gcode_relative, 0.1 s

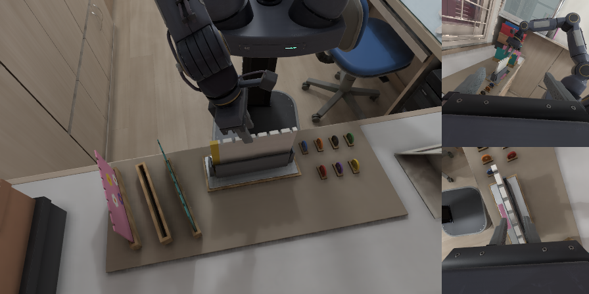R 547 -86 192, 3 35 -93, 100 -6 1, 30. L 293 341 339, 48 -88 -7, -83 -47 31, 110. Camera 887 -114 684, -52 -5 -85, -3 100 -4

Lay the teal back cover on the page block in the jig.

T1 G91 G1 X6.0 Y-10.3 Z1.9 A0.0 B0.0 C-4.2 S29.9
